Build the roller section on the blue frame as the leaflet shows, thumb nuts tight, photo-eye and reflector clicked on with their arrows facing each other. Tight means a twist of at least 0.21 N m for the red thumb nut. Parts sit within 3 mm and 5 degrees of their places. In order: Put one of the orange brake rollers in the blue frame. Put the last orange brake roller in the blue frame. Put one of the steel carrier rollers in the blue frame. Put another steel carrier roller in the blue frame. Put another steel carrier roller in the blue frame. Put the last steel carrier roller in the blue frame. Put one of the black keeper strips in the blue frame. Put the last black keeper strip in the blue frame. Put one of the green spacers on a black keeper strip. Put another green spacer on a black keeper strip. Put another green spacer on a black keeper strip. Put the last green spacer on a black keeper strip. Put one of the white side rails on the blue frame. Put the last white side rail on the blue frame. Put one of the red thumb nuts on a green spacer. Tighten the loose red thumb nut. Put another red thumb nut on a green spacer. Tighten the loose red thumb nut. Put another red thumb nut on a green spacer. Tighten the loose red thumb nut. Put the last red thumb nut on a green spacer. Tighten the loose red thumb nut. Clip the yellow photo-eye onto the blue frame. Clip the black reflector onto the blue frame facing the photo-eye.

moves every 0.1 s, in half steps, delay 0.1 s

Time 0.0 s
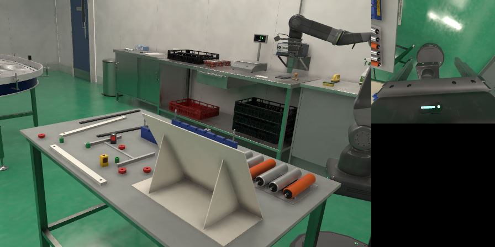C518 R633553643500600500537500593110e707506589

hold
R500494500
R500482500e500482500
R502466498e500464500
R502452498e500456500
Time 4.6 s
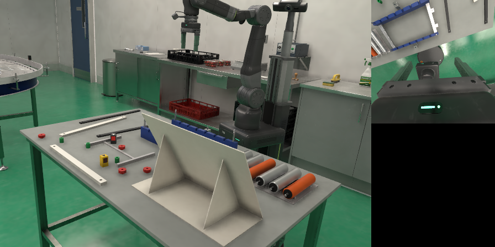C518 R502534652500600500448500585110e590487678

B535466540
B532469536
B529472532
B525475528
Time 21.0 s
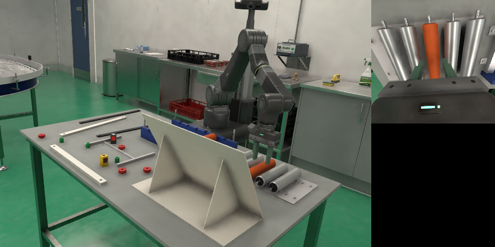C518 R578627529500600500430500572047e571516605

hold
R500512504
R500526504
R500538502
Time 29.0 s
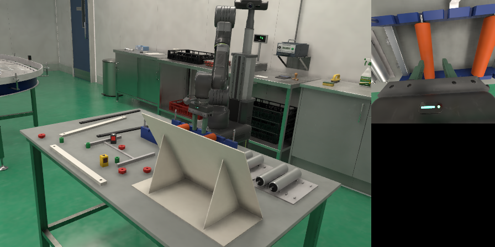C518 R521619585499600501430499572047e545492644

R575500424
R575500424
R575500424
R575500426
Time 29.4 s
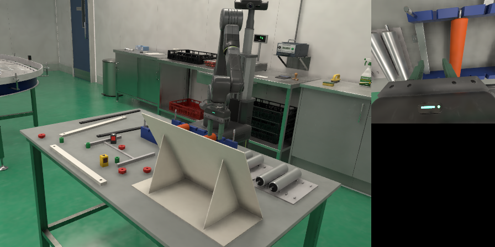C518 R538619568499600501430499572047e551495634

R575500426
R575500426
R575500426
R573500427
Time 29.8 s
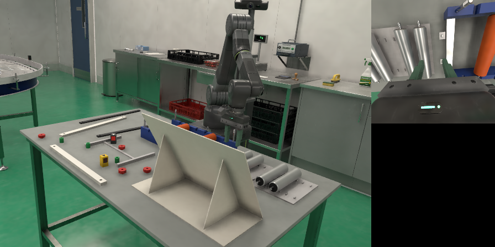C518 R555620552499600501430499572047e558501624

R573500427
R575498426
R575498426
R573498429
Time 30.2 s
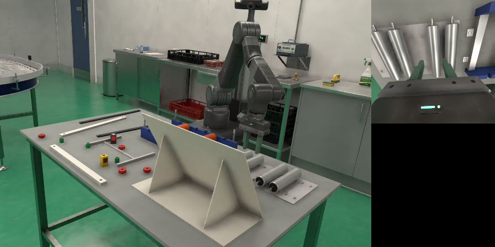C518 R571619535499600501430499572047e566508613

R573500429
R575500426
R573500429
R565508435
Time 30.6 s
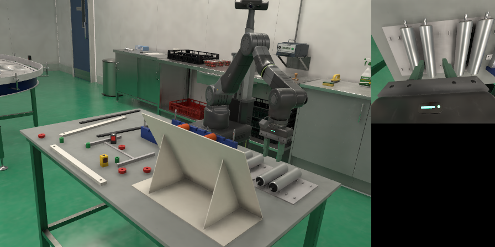C518 R588620519499600501431499572047e575520603

R553518445
R534526466
R515528487
R504520498
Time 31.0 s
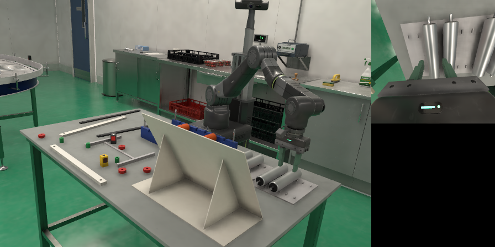C518 R598624508499600501430499572047e582532594

R500512502
hold
hold
hold
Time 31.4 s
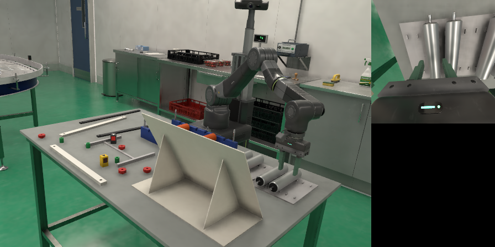C518 R598627508500600500430500572047e582534593

hold
hold
R498498504
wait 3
R498510502
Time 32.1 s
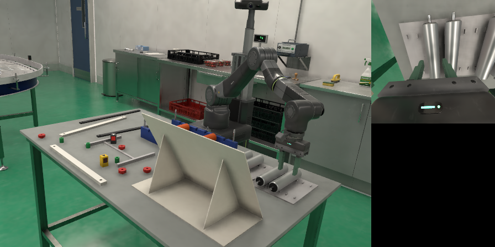C518 R598627509500600500430500572047e582533593

R500526502
R500538502
R500540502
R498532502
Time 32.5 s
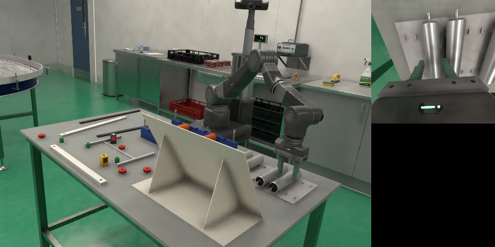C518 R598633508500600500430500572047e583536592

R498522502
hold
R500500502
R500498502498500500477
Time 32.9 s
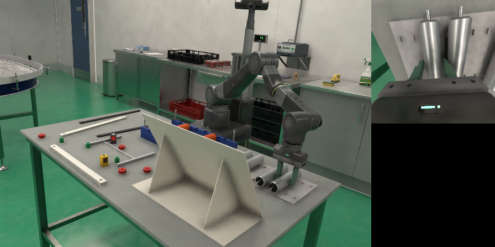C518 R598638508500600500430500572047e583538590

hold
hold
hold
hold
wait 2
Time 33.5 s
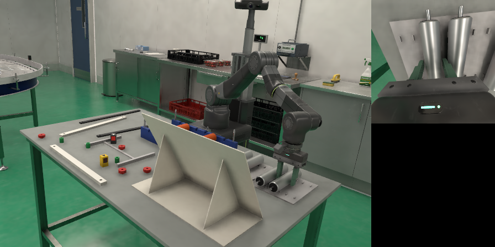C518 R598638508500600500430500572047e583538591

hold
hold
hold
R500478502
R498454502
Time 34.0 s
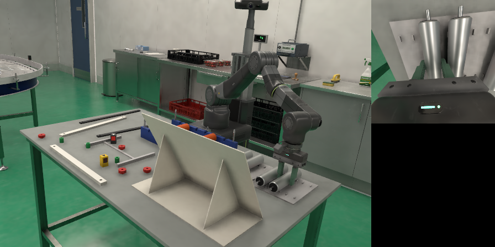C518 R598637509500600500430500572039e583538591

R492422508
R483402517
R468402534
R452418550
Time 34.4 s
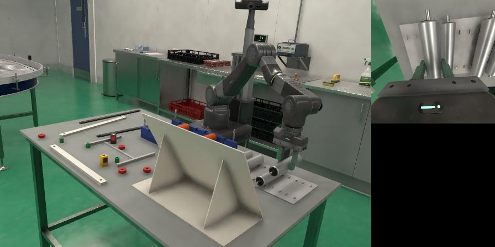C518 R595620511500600499430500572039e581530595

R439436565
R431454573
R426470578
R424480578
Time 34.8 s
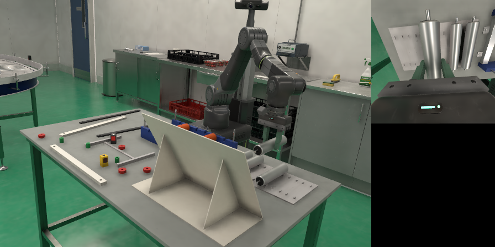C518 R581608525500600499430501572039e572514608

R422488580
R422494580
R424498580
R424498580
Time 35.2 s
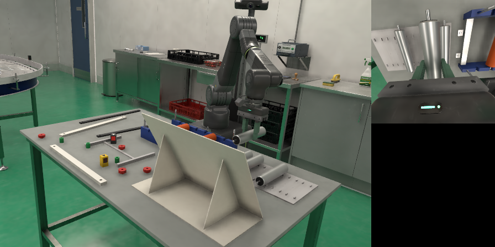C518 R564607542500600499430501572039e563503621

R422498580
R422498580
R422498580
R424496580
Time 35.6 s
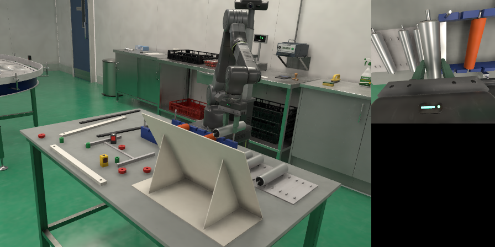C518 R547607559500600499430501572039e555496633

R424496580
R422498580
R422498580
R422498580
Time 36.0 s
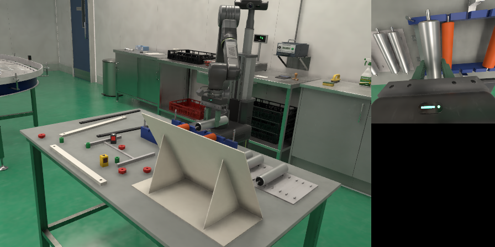C518 R530607576500600499430501572039e549491645

R422502578
R422506578
R425518576
R429532571
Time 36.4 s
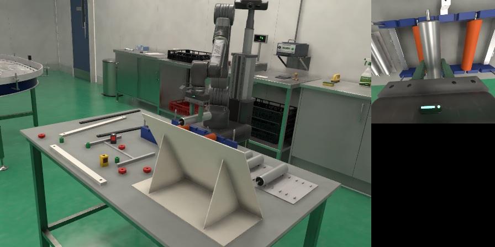C518 R513608593500600499430501572039e545489655

R441552559
R456566542
R477560523
R490542508
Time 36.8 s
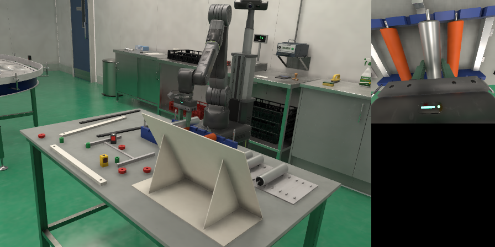C518 R502620604500600499430501572039e540490652

R498524502
R500514500
hold
hold
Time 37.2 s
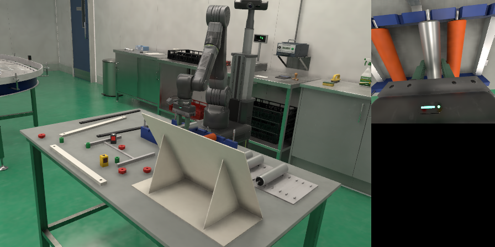C518 R501626604500600500430500572039e537492646

hold
hold
hold
R502500500
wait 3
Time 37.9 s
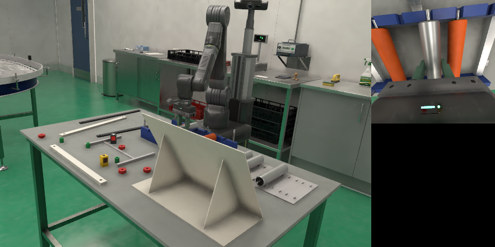C518 R501626604500600500430500572039e537492646

R500508502
R502516504
R502520504
R500518502
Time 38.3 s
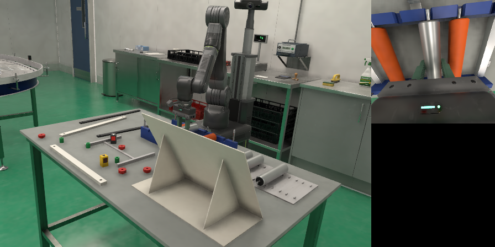C518 R502628605500600500430500572039e536493644

R500516500
R500514500500500500514
R500508502500500500508
hold
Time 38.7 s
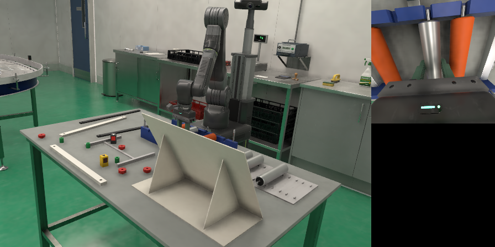C518 R501632604500600500430500572039e534494640

hold
hold
hold
hold
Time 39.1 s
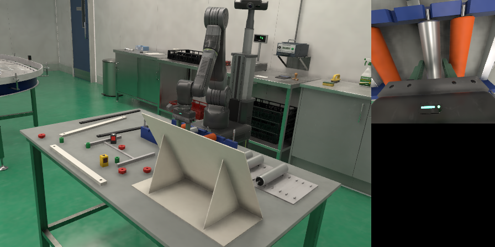C518 R501632605500600500430500572047e534494640

hold
R500478500
R502458500
R510448494
R519448483
